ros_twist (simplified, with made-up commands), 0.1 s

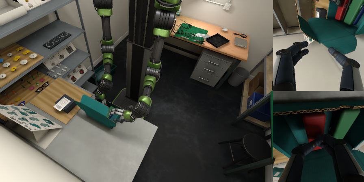R 501 -39 873, 36 21 -91, -8 98 19, 0, tips 0 1 142, 12 3 144, -12 1 145. L 597 160 1060, 31 -88 -35, 3 38 -92, 54, tips 0 36 146, 12 -35 147, -12 -34 147. Base. Camera 957 467 1979, -55 -24 -80, -47 88 6

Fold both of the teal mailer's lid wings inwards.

right_twist: {linear: {x: 0.000, y: 0.000, z: 0.000}, angular: {x: 0.00, y: 0.00, z: 0.00}}
right_gripper: {position: 0.000}
right_thumb: {thumb_x: 0.000, thumb_y: 0.000, thumb_z: 0.000}
right_index: {index_x: 0.000, index_y: 0.000, index_z: 0.000}
right_middle: {middle_x: 0.000, middle_y: 0.000, middle_z: 0.000}
left_twist: {linear: {x: 0.001, y: 0.010, z: 0.004}, angular: {x: -0.03, y: 0.01, z: 0.01}}
left_gripper: {position: 0.055}
left_thumb: {thumb_x: 0.000, thumb_y: 0.000, thumb_z: 0.000}
left_index: {index_x: 0.000, index_y: 0.000, index_z: 0.000}
left_middle: {middle_x: 0.000, middle_y: 0.000, middle_z: 0.000}
cmd_vel: {linear: {x: 0.000, y: 0.000}, angular: {z: 0.00}}
